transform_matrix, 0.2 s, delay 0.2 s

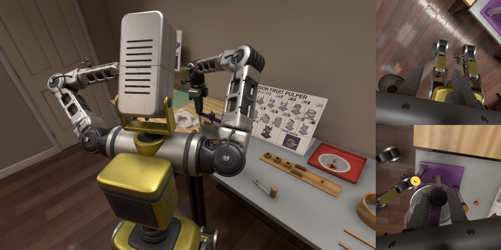R 449 -27 264, 0 0 -100, 99 -15 0, 28. L 246 174 323, 0 0 -100, -4 -100 0, 48. Base. Camera -339 -269 704, 78 31 -54, 31 -95 -10
right matrix: 0.148 0.989 0.001 0.449 0.989 -0.148 -0.001 -0.027 0.000 0.002 -1.000 0.264; gripper: 0.028
left matrix: 0.999 -0.041 0.001 0.246 -0.041 -0.999 -0.001 0.174 0.001 0.001 -1.000 0.323; gripper: 0.048
base: 0.000 0.000 0.000

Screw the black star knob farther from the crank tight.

right matrix: 0.123 0.992 0.001 0.448 0.992 -0.123 -0.001 -0.026 -0.001 0.001 -1.000 0.263; gripper: 0.043
left matrix: 0.999 -0.041 0.001 0.246 -0.041 -0.999 -0.002 0.174 0.001 0.002 -1.000 0.323
